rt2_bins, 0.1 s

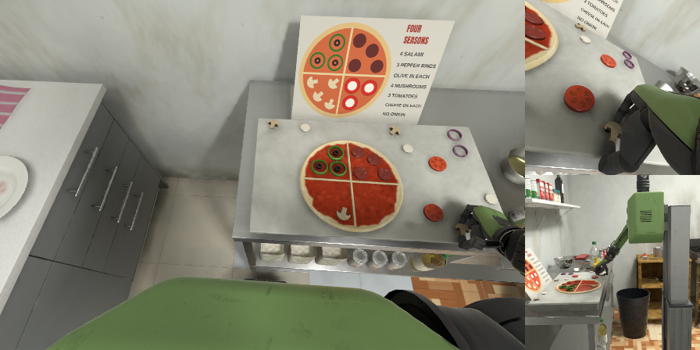R 333 -498 954, 0 0 -100, 94 -33 0, 19, tips 17 22 107, 17 69 108, 7 43 74, -10 40 66. Camera 114 4 1614, 47 3 -88, 7 -100 0

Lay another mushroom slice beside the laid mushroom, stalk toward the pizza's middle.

0 128 128 128 128 128 128 206 127 129 128 128 127 127 128 128 126 128 128 126
